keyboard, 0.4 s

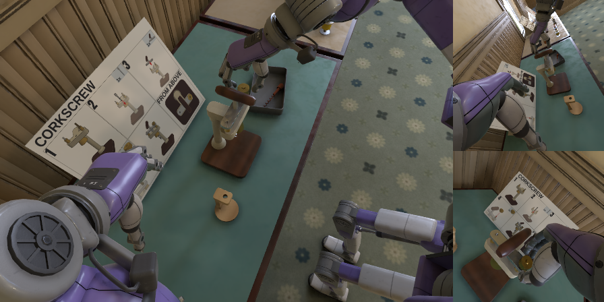R 25 463 411, 0 100 0, -99 0 13, 34, tips 15 22 124, 24 72 125, 7 71 125, -10 40 66. L -130 374 117, 0 100 0, -3 0 -100, 96, tips 15 12 123, 24 -105 124, 6 -106 125, -10 -40 66. Camera 702, -3 88 47, 100 3 0

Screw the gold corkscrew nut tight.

R> x2 thumb 0 2 0 index 0 -2 0 middle 0 -1 0
